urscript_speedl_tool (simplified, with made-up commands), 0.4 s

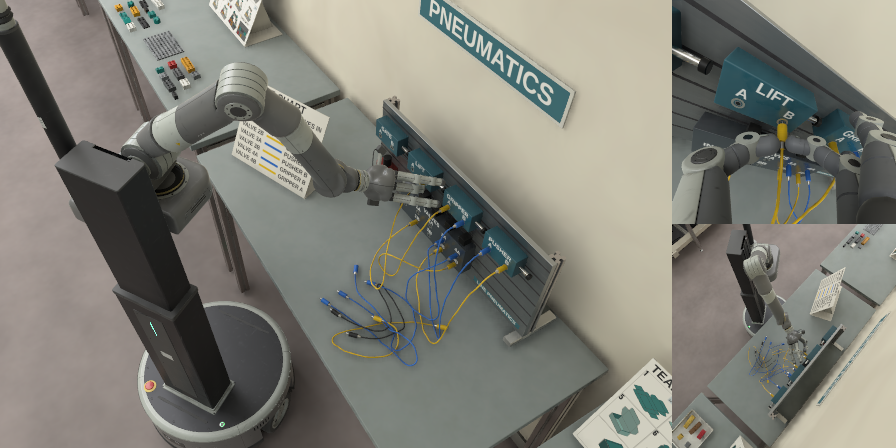R 204 1239 1181, 88 40 25, 44 -50 -74, 6, tips 0 -17 158, 30 94 177, 0 12 161, -30 94 176. Base. Camera 1515, -2 76 64, 100 2 0

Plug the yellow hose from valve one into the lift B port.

speedl(in_tool([0.010, -0.003, 0.008, -0.02, 0.42, 0.01]), a=5)
rq_move(255)
set_thumb([0.000, 0.000, 0.000])
set_index([0.000, 0.000, 0.000])
set_middle([0.000, 0.000, 0.000])
set_ring([0.000, 0.000, 0.000])
set_base([0.000, 0.000, 0.000])
